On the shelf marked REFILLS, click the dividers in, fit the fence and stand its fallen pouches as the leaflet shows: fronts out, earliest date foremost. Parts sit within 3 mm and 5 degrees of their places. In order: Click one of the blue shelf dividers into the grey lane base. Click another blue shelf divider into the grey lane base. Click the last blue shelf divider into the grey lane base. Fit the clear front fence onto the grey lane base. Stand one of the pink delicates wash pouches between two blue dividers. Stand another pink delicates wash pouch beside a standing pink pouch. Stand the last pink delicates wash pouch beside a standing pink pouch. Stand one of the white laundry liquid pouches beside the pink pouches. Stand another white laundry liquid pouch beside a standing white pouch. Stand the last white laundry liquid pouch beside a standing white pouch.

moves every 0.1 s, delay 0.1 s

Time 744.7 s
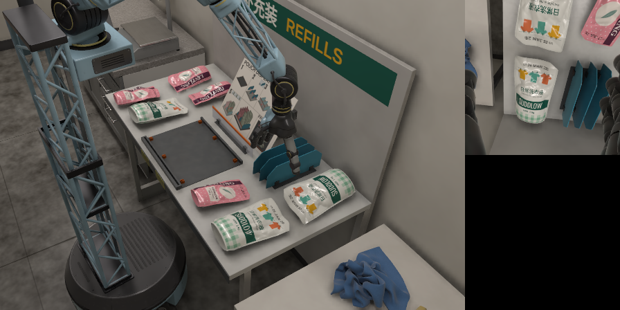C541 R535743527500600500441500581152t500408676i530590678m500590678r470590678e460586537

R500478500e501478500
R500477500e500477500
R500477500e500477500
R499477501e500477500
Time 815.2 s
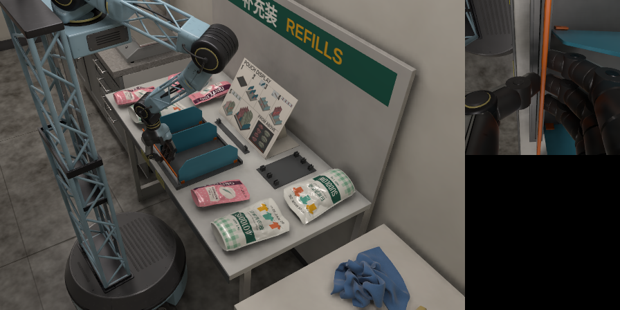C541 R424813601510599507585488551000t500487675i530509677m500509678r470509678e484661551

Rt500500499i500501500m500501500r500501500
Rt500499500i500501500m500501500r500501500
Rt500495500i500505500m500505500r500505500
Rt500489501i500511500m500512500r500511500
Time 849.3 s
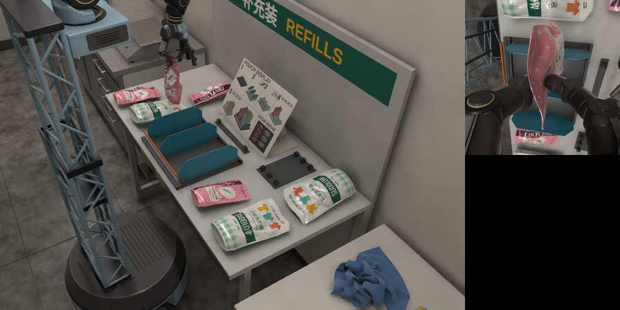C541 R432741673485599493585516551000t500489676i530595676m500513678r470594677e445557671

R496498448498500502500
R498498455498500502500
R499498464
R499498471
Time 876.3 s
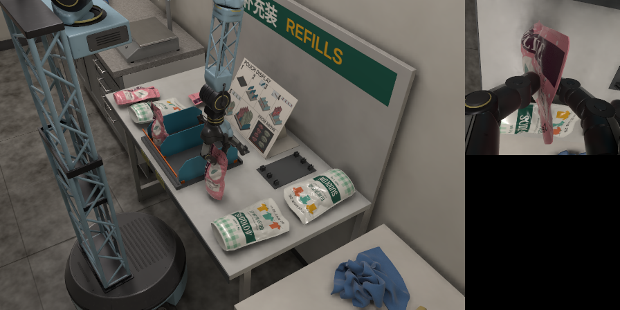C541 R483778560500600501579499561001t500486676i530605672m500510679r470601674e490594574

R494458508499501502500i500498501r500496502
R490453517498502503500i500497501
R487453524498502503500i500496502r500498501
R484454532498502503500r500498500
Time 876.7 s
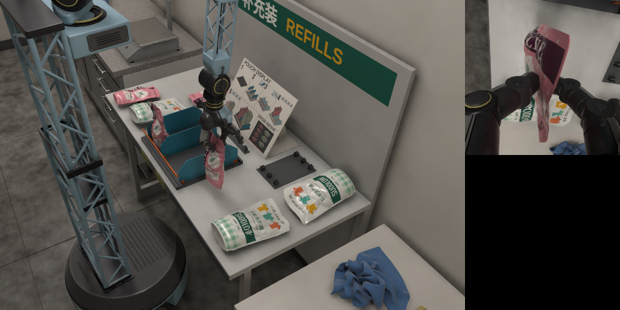C541 R481763563498600499580502560001t500486676i530602673m500511679r470597676e484578575

R482454536498502503500i500496502
R476459542498502504500r500499500
R472468547499502504500i500497501
R469481549499502504500
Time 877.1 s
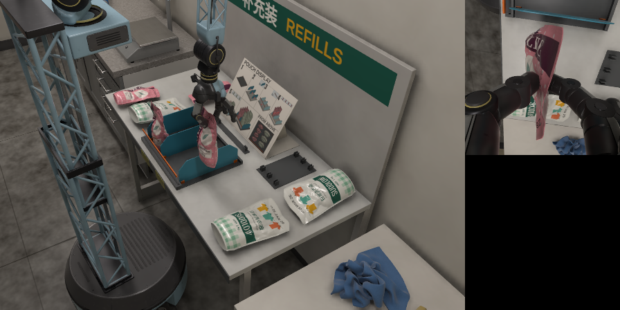C541 R474745577495600497582506557002t500486676i530598675m500511679r470595676e476560589

R471491548498502503500i500498501
R471498549498502503500
R471500550498502503500
R470500552498502503500
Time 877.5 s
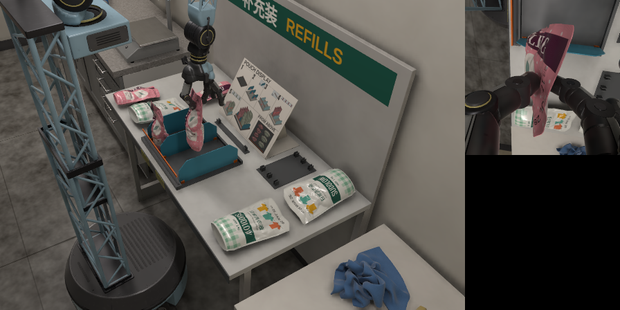C541 R462740597491599495583511555001t500486677i530595676m500511679r470595676e473556611

R470500552498501504500
R469500553498501504500
R470499552499502503500
R471499549499502503500
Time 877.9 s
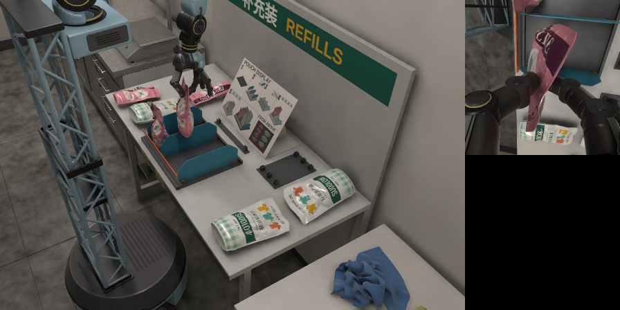C541 R450741618486599492583516553001t500486676i530595677m500510679r470595676e468557634

R474498544498502503500
R479498537499501503500
R483498531
R487499523
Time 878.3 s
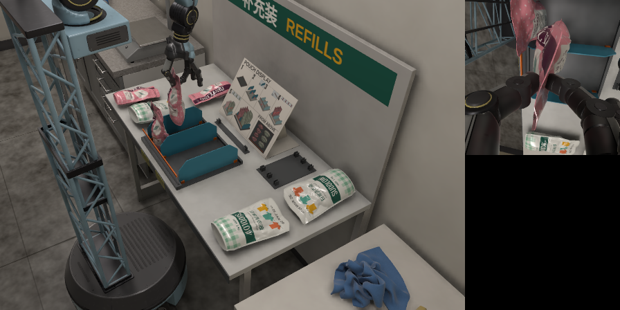C541 R440741637483598490584520550001t500487676i530595677m500511679r470595676e461557649

R490499517
R494504510
R498512504
R501524500
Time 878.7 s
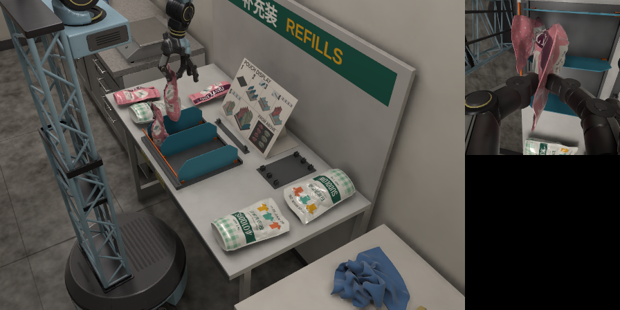C541 R436742645482598490584520550001t500487676i530595677m500511679r470595676e458558655

R502533500
R500539501
R499540501
R498540500
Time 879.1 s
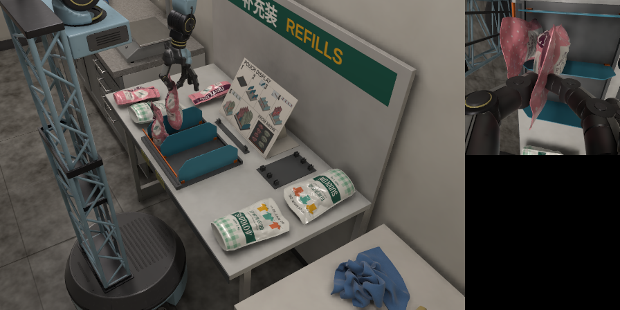C541 R436754645481598490584521550001t500487676i530595677m500511679r470595676e464572662

R498539498
R497534497
R496526497
R496519497
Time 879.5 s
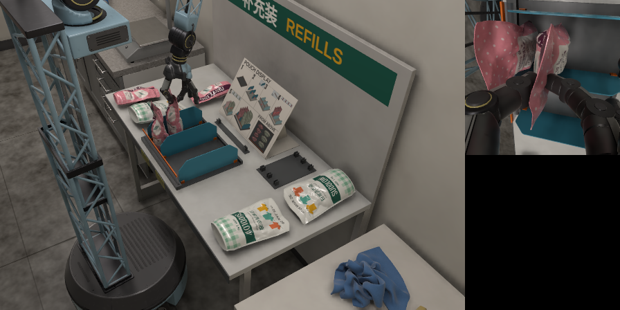C541 R435771645481598490584521550001t500487676i530595677m500511679r470595676e469590668

R495515496
R496512497
R497510499
R499506500
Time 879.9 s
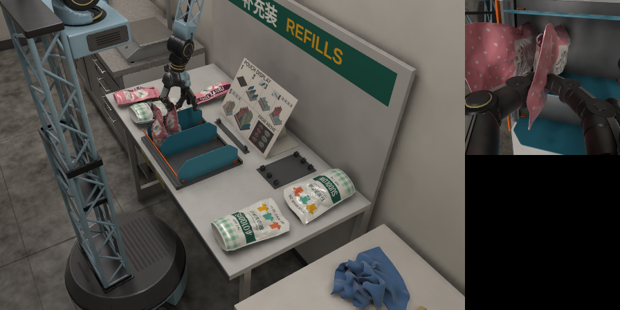C541 R433778643482598490584521550001t500487676i530595677m500511679r470595676e470599671

hold
hold
hold
R501501501t500508496i500504498m500486493r500504499
R502501502t500500498i500515492m500496496r500514493
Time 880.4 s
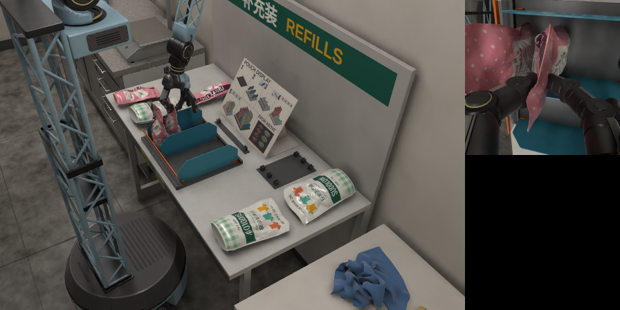C541 R433780643482598490584520550001t500487676i530595677m500511679r470595676e470601672

R502501502t500492500i500522487m500508499r500526484
R502499501t500490500i500518489m500511500r500522485
R501494500t500489501i500513490m500512501r500514490
R501488500i500508493m500506500r500506495
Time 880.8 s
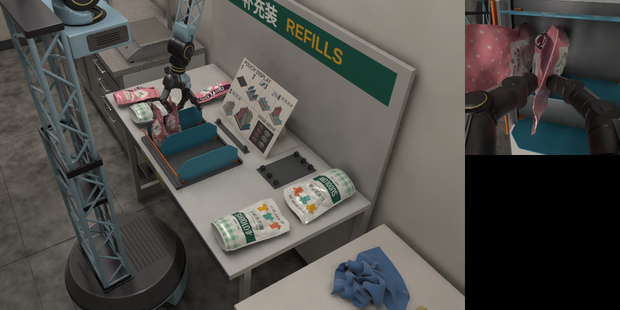C541 R434780644482598490584520550012t500481676i530615665m500516678r470619662e471601672

R500477500t500498500i500505496m500502500
R501467501
R501456504i500505496
R501453509499500499500i500503497
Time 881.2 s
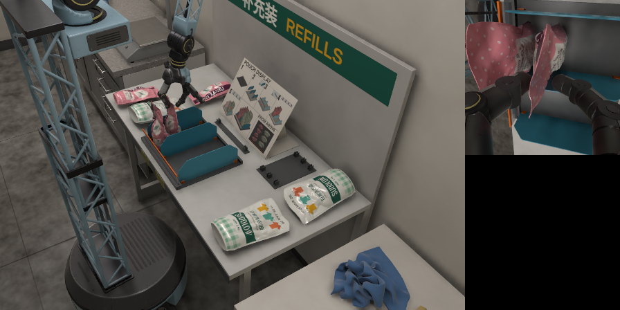C541 R434772644482598491584520550024t500475676i530621660m500522678r470624658e469591669

R501466519499495498500i500502498m500499500
R501484530498489496500i500503497
R502496537497486495500
R502499542497485495500
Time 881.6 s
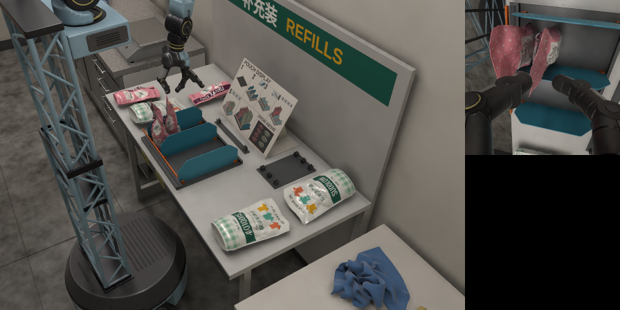C541 R435758651486598489581518556023t500475676i530622660m500522678r470624657e458575673

R502501542497485495500
R502501544498485494500
R502501547499484493500
R501500550499483493500
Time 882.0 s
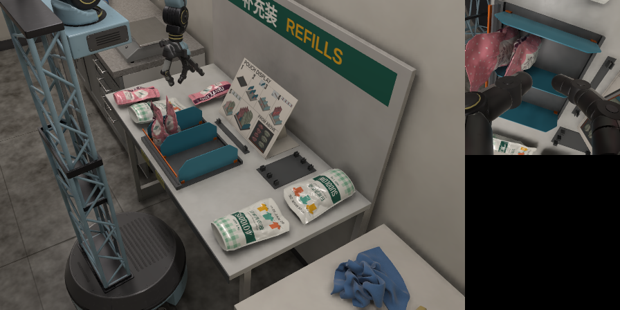C541 R437758667496598483569515571023t500475676i530622659m500521678r470624657e438574691

R501501550499482493500
R501501551500482492500
R503502552500480491500
R505502553501479491500
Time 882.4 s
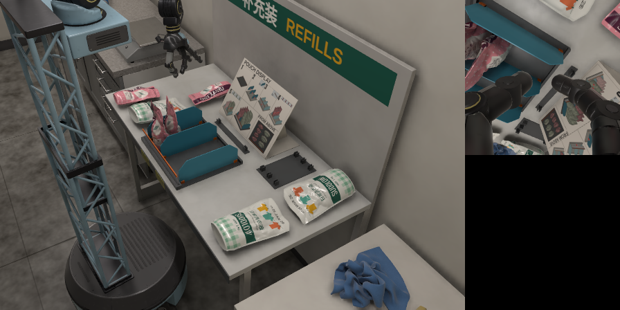C541 R438758688509598482551511585023t500475676i530622659m500521678r470624657e415576704

R509507553502477490500
R513512551503475490500
R516517547504474490500
R519520543504474490500
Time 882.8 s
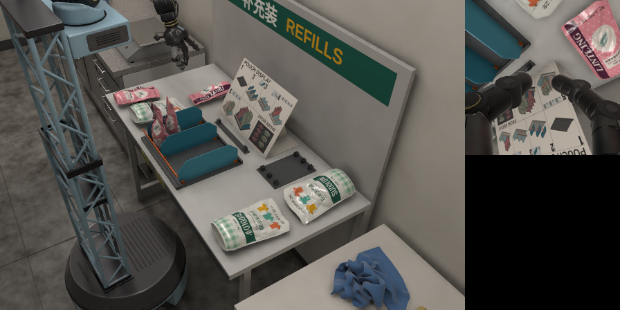C541 R442761709525596489523505597023t500476676i530622659m500521678r470624657e392583714

R525524536505474490500
R529527532507474490500e456560517
R532531527508474491500e471564514
R534534524508475492500e490564511
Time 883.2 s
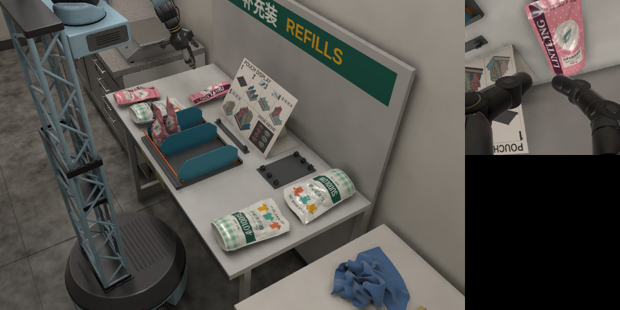C541 R452770725538592506488498599023t500476676i530622659m500521678r470624657e376601721

R536537522507479493500e504561508
R537537520506484495500e514558504
R533534518504491497500
R527527515
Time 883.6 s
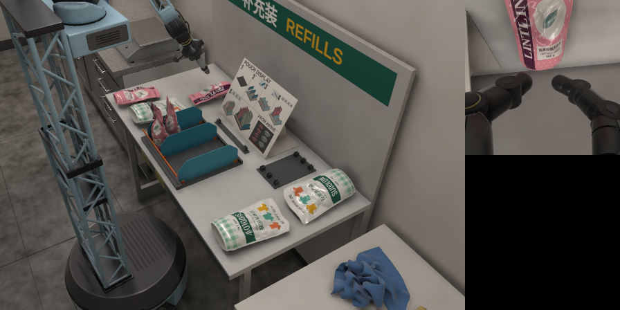C541 R465784736541588525459493591023t500476676i530622659m500521678r470624657e377624725

R519517512
R512512507
hold
R502502501
